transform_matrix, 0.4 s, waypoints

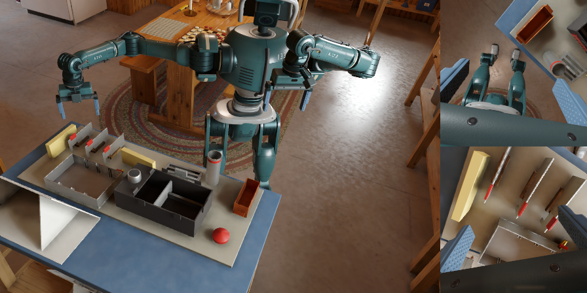R 132 -687 196, 0 0 -100, -20 98 0, 110. L 417 -11 418, 0 0 -100, 0 -100 0, 110. Base. Camera 1257 -388 1000, -74 17 -65, 14 99 9
right matrix: -0.981 -0.196 0.000 0.132 -0.196 0.981 -0.001 -0.687 0.000 -0.001 -1.000 0.196; gripper: 0.110
left matrix: 1.000 0.000 0.000 0.417 0.000 -1.000 0.000 -0.011 0.000 0.000 -1.000 0.418; gripper: 0.110
base: 0.000 0.000 0.000

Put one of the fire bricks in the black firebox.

right matrix: -0.997 0.072 0.000 0.122 0.072 0.997 -0.001 -0.718 0.000 -0.001 -1.000 0.180; gripper: 0.070
